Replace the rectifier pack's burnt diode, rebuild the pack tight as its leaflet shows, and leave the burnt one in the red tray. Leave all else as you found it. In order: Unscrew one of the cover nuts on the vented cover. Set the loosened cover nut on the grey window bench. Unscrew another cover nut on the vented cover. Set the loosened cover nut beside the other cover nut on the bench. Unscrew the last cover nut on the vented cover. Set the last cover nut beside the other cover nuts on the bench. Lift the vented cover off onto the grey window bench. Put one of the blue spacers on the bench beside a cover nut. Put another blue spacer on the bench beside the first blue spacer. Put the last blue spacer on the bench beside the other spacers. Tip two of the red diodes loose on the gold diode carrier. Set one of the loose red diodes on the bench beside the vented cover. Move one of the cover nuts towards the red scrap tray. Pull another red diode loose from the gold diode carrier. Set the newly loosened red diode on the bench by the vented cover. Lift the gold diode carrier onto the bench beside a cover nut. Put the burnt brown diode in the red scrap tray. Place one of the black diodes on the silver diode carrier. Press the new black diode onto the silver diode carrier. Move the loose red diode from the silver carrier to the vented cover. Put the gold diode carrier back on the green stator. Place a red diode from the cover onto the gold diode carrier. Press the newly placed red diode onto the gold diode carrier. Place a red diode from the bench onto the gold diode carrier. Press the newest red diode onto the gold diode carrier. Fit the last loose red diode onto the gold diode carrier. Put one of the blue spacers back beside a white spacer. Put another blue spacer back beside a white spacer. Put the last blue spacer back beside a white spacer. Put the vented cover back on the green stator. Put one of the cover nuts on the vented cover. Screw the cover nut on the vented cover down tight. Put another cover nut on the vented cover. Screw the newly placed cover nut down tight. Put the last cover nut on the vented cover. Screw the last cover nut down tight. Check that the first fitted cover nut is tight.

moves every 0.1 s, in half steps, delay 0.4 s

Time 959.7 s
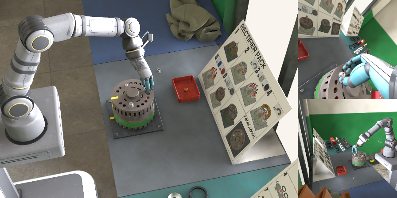C549 R488784504500600500550500413021t513522604i520556606m505556605e409712493

R502508500500462500500
R502512500502476500500
R502512498502488500500
R502510498
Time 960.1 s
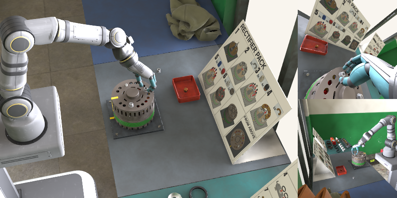C549 R489784505501600500589499455021t513522604i520556606m505556605e398706486

hold
hold
hold
hold
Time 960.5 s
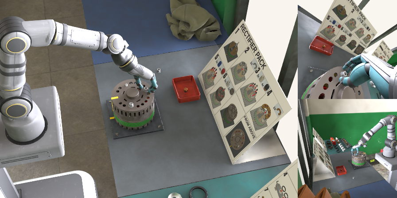C549 R489786505501600501595499468021t513522604i520556606m505556605e396706485

R500500500
R498500500t500503500i500496500m501498500
Rt500505500i500494500m501495500
Ri500494500
Rt500504500i500494499m500495500
Rt500504500m500496500
Rt500504499i499497499m499498499
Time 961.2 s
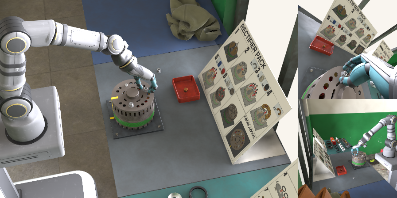C549 R489786505501600501595499468019t513524604i520555606m505555605e396706485

Rt501514495i498492498m499493497
Rt503522490i497488495m499489494
Ri498489496
hold
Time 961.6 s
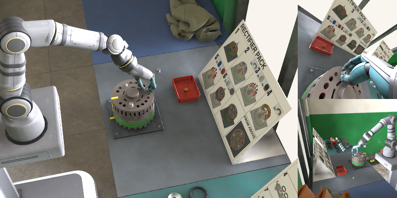C549 R489786505501600501595499468009t513528604i520549605m506550605e396706485

Rt501513494i499492497m500493497
Rt500510496i499495498m500495498
R502498498500504500500t499507497i499497498m500496498
R502498498500514500500t499505498i499498499m500497499
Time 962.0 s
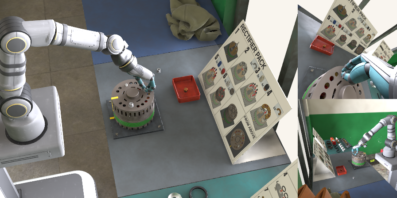C549 R488787505501600501595499468000t515535602i519544604m505547604e396706485

R502500498500528500500t499504498m500498499
R502500498500542500500m500497499
R502500498500550500500t499505499
R500500498500554500500t500507498i499496499m500496499
R500500498500548500500t500510496i499495498m500495498
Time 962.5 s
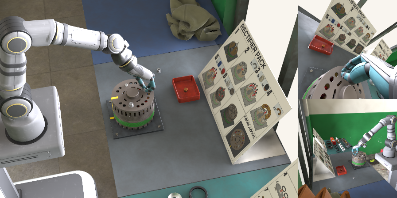C549 R489787505501600501593499463000t515535602i519545604m505547604e396706485

R500500498500540502500t500509497i499495498
R500500498500526502500
Rt500508497m499495498
R500500498500504500500t500506498i499496499
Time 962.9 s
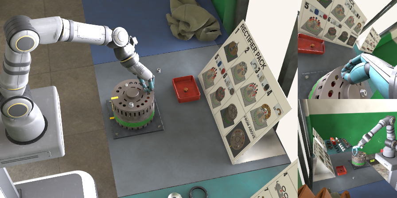C549 R488787505501600501575499434000t515535603i519545604m506547604e402708489

Rt500504499i499497499m499497499
Rt499502499i500498499
Rt499501500i500499500m500499500
hold
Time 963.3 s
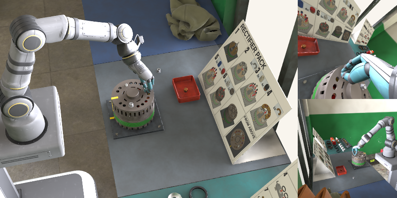C549 R488787505501600500566500425000t515535603i520545604m505547604e404709490

Rt500501500i499500500m501500500
Rt500499500i500501500m500501500
Ri500502500m500502500
Rt500498500i500503500m500503500
Rt500497500i500504500m500504500
Rt499492500i501511500m500509500
Ri500512500m500510501
Rt499493501i500509501m500511502
Rt499496501i500503501m500504502
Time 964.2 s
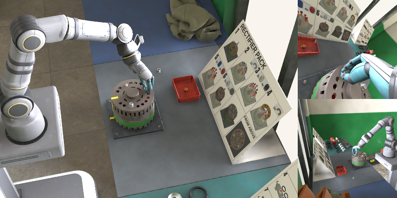C549 R488787505501600500566500425002t515532603i520546604m505548604e404709490

Rt499497501i500499501m500499501
Rm500497500
R500502500
hold
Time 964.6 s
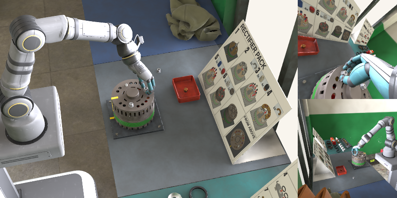C549 R488787505501600500566500425019t514525604i520557605m505558605e404709490

hold
R502496498500494500500
R504490498500486500500
R504484498500474500500
R502482498500462500500
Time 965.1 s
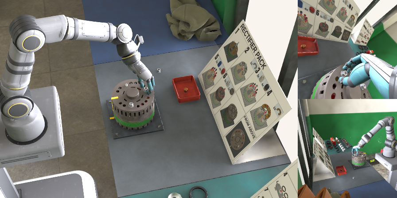C549 R488787505501600500566500425021t513522605i520556606m505557605e404709490

R500488500502434500500
R500494500502412500500
R500498498502404500500
R500498498500410500500
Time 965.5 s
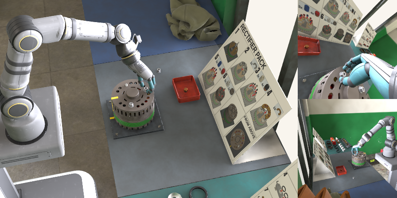C549 R489785504501600500574500433021t513522605i520556606m505557605e403708489

R502498498500416500500
R502498498500422500500
R502500496502426500500
R502500498502424500500
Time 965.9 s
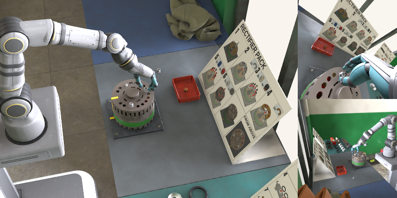C549 R489784505500600501598500480021t513522605i520556606m505557605e395706485

R504498500502416498500
R502498502502406498500
R502498500502398498500
R502498500502392500500
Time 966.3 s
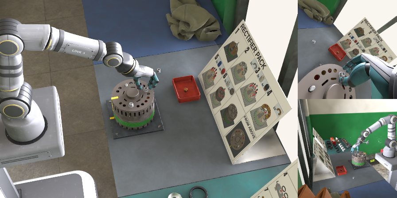C549 R489784505499600501596501529021t513522605i520556606m505557605e393705482

R502500500502388500500
R502500500502386500500e588542471
R500500500500386500500
R502500498500388500500
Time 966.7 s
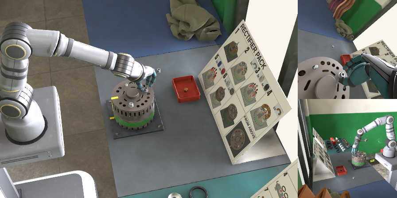C549 R489784506499600501563500578021t513522605i520556606m505557605e400707480

R502502498500388502500
R502502498500390502500
R500500500500390502500
R500500500500392500500
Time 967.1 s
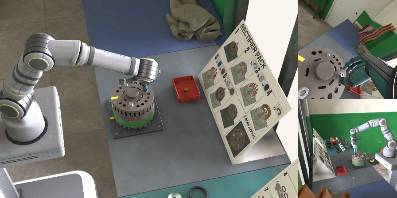C549 R488783506499600500496500600021t513522605i520556606m505557605e415714475

R500504500500410500500
R500508500498436500500
R498510500498460500500
R498512500498474500500
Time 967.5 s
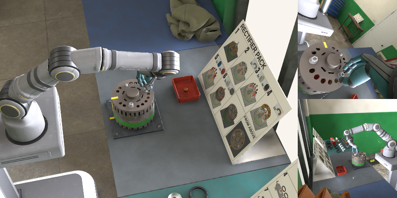C549 R488783506499600500431499573021t513522605i520556606m505557605e430726476

R500510500
R500508500500494500500
R500506500
hold
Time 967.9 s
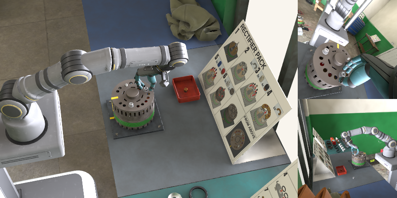C549 R487785505499600499408499540021t513522605i520556606m505557605e437735481

hold
R502500498
Rt500503500i500496500m500497500
Rt500505500i500494500m500495500
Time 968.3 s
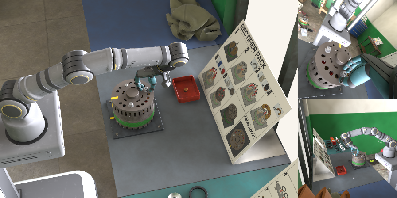C549 R487786506499600499407499536021t513522605i520556606m505557605e438736481

Ri500494500m500495500
Rt500505500i500495500m500495500
Rt500504499i500497499m500498499
Rt501512496i499493497m500494497
Rt500501500i500498500m500499500
Rt501507498i499495499m500496499
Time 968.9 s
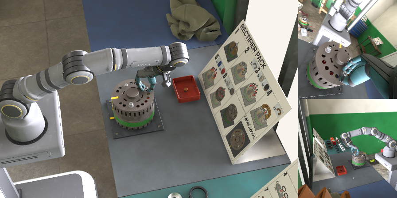C549 R488786505499600499407499536013t513526605i520551606m505553605e438736481

R500498500t501515495i498493498m500492497
Rt502520492i498491496m500491496
R500500500500502500500t502517493i498492497
R500500500500512500500t501515494i499492497m499492496
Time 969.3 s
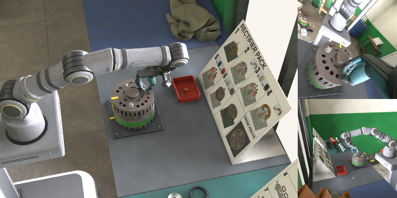C549 R488787505499600499407499536006t513530604i520547605m505550605e438736481

R500500498500526500500t501512496i499493498m499493497
R500500498500544500500t501511496i499495498
R500500500500558500500t501509497i499496499m500494498
R500500500500568500500t501507498i499498499m500496498
R500500500500570500500t501505499
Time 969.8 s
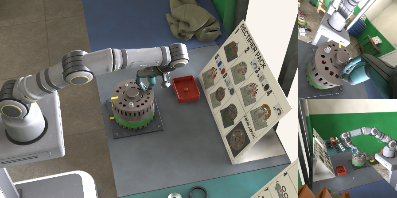C549 R488786505499600499409499540004t513531604i520546605m505550605e438736481

R500500500500570500500t501503499i499499500m500497499
R500500500500568500500t501503499i499500500m500498499
R500498498500568500500i500499500
R500500498500568500500t500501500m500499500
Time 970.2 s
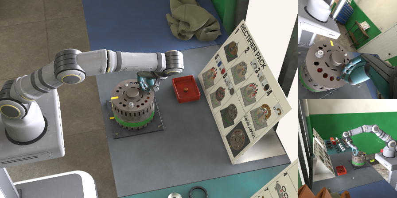C549 R488786506498600500430499571004t512531604i520546605m505549605e434730477

R500500498500568500500t501502500i500500499
R500500498500570500500t501503499i499498499
R500500498500570500500t501502500i499499500
R500500500500568500500
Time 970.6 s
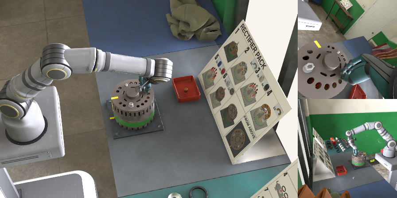C549 R488787506498600500467499594003t512531604i520546605m505549605e426722474

R500500500500568500500t500501500i500499500
R502500500500568500500
R502500500500568500500
R500500500500568500500
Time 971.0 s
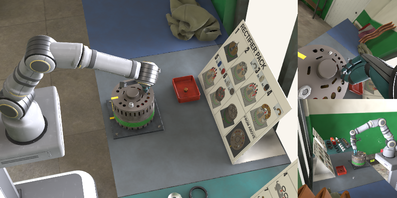C549 R488787506498600501511499599003t512531604i520546605m505548605e416714474

R500500500500568500500i500502500
R502500500498568500500t501500500
R502500502498568500500
R500500500498568500500
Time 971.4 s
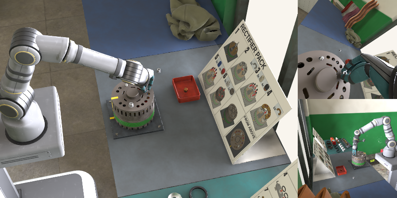C549 R489787505499600502553499585003t512531604i520546605m505547605e407709477

R498500500500568500500i500497500
R500500500500570500500t500501500i500499500
R500500502500570500500i499497500
R502502502500570500500i499501500
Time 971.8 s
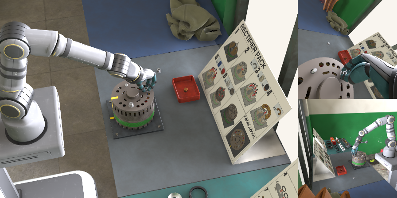C549 R489786505499600501584500554004t513531604i520548605m505547605e398706480

R502500500500570500500
R504500500500570498500
R504500498500570498500
R504500500500570498500
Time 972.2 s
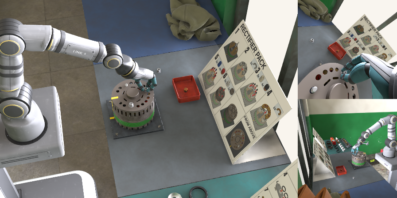C549 R488786505499600501599501514004t513531605i520547606m505548605e394705482

R502500500500570500500i500497499
R502500500500570500500
R502500500500570500500
R502500500498570500500i500498500
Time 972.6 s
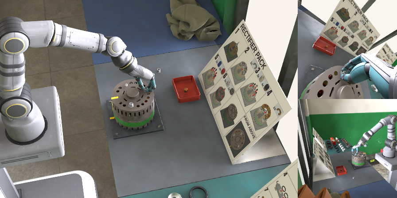C549 R488786505500600501595500470005t512531605i520548606m505547605e395706485

R502502502500570500500
R502502500500570500500
R502502500500570502500
R502502500500570502500
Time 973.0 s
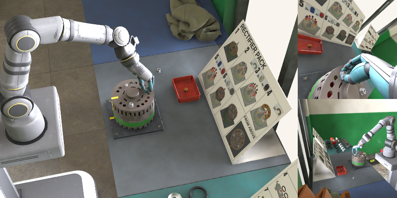C549 R488786504501600501573500432005t511529605i520547605m505548605e401708488

R502502500500570502500
R502502500500570500500
R500502498500570500500
R500502498500568500500
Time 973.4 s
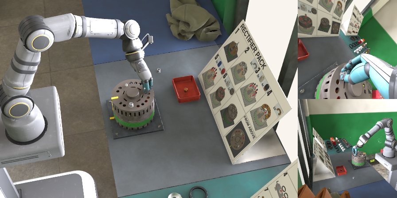C549 R488786504501600500536499407005t512529605i520546606m505548605e410712494

R502502498502568502500
R502502498502568502500
R502502498502570500500
R502502500500568500500
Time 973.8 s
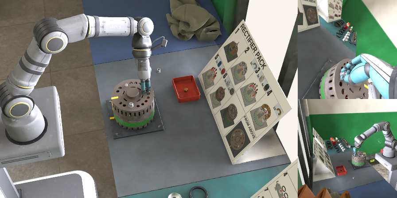C549 R488786504501600499492499400005t512529605i520546606m505548605e418718498

R502502500500556500500
R500502498500542500500
R500502498502524500500
hold
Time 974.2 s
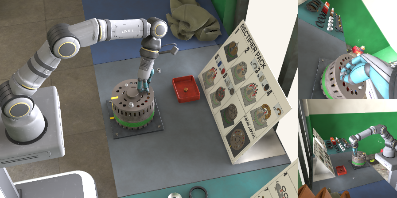C549 R488786505501600499446499416005t512529605i520546606m505549605e428728501

hold
hold
Rt501501500
Rt500501500i500500501m500500501
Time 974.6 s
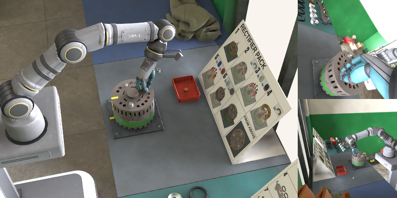C549 R488786505501600498431499428005t512529605i520546606m505548605e431731501

Rt500499500i500501500m500501500
Rt500498500i500502500m500502500
Rt500497500i500503499m500504500
Rt500496499i500505499m500505500
R500500500t501494499i499509499m500508500
Rt501496500
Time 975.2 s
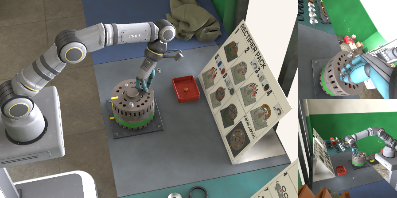C549 R487786505501600498430499428006t512529605i521547607m505548605e431732501

Rm501505501
hold
hold
Rm500500501
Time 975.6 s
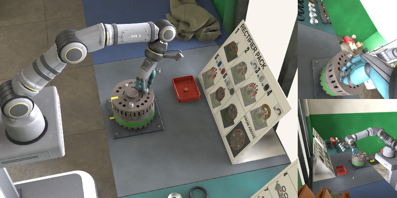C549 R488786505500600499430499428014t512525604i521552605m505552604e431732501

hold
hold
Ri500499500
hold
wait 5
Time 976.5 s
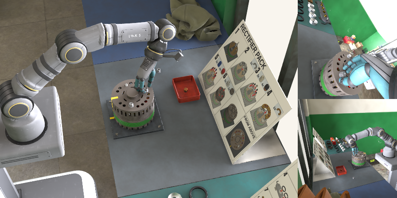C549 R487785505500600498430499428021t512522605i520556605m506556605e431732501

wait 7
R502504500502494500500
R504502500502488500500
R504500500502476498500
R502496500502462498500
R500496500502438498500
R500496500502418500500
R500496498500406500500
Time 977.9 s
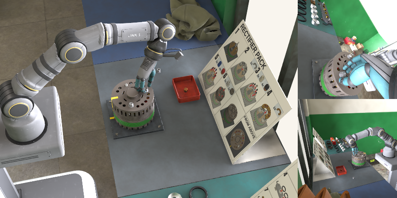C549 R488785505500600499436499424021t512522605i520556605m505556605e431731501

R500498498500402498500
R500498500500400498500
R498498500500400500500
R498498500500402500500
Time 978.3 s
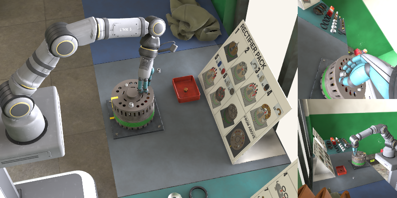C549 R488785504500600500477500403021t512522605i520556605m505556605e422722500

R500500498500406500500
R500500498500422498500
R500502498500442500500
R500504500502462500500
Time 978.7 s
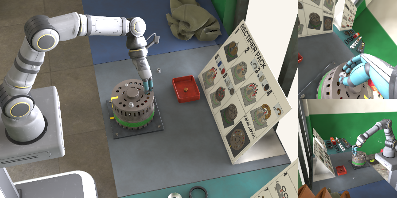C549 R488785504501600500533500405021t512522605i520556605m505556605e413714496

R502508498502476500500
R502506498
R502506500500496500500
hold
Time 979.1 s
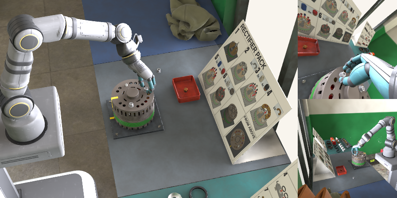C549 R489785504501600500572499431021t512522605i520556605m505556605e403709490

hold
hold
hold
hold
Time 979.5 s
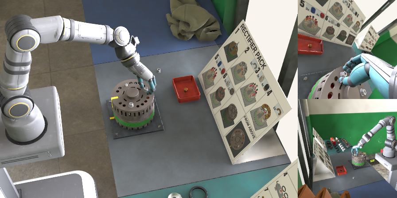C549 R489786504501600501577500437021t512522605i520556605m505556605e401708489

R500500498
R498500496t500504500i500499501m500497500
Rt500506500i500496501m500495500
Rt500506500i500495500m500494500
Rt500506500i500493500m500494500
Rt501511497i499494498m500495498
Rt500502500i500497500m500498500
Rt500504499i500498499m500498499
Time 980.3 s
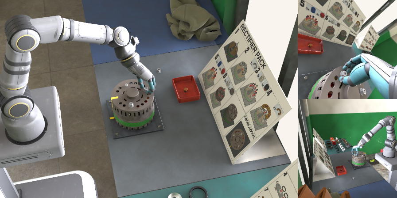C549 R488786504501600501577500436017t513525605i520555606m505554606e401708489

Rt500507497i500497499m500496498
Rt501508497
Rt500505498i500499499
Ri500499500m500496499
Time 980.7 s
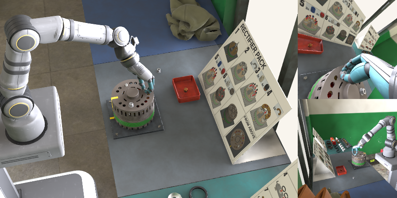C549 R488786504501600501577500436005t513531604i519548605m505549605e401708489

Rt500506498i499498499
Rt500508497i499497499m499495498
Rt500508498
Rt500507498
hold
Rt499505499i500498500m500497499
R502500500500510500500t499504499i500499500
R502500500500520500500
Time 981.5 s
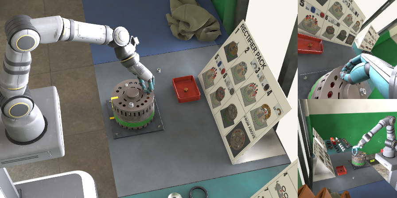C549 R488787504501600500577500436003t513532604i519547604m505548605e401708489

R502500500500534500500t499503499m500498499
R502500500500546500500
R502500500500552500500t500502499i500501500
R500500500500552500500t501501499m500499499
R500500498500544500500
R500500498500534500500
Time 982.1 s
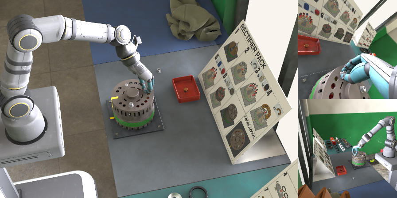C549 R488786504501600500570499428003t512532604i520547605m505548605e403709490

R502500498500520500500t501505499i500498500m500497499
Rt502509498i499496499m500495499
R500500500t502512496i499494498m500494498
Rt502510497i499496499m500495498
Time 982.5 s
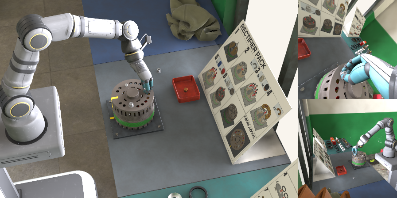C549 R488786504501600500543499410004t512531604i520548605m505549605e409712494

Rt502507498i499497499m500496498
R502502500500502500500t501503499i500499500m500497499
R502502498500510500500t501502500
R502500498502520500500
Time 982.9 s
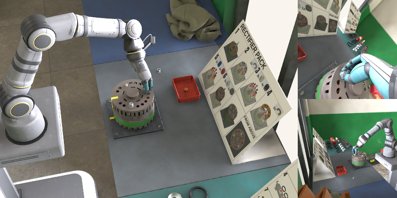C549 R488786504501600500535499406003t512532604i520547605m505549606e410713495

R500500498502534502500m500498499
R502500498500546500500
R502500498500552500500t500502499i500501500
R502500498500552500500t500501499
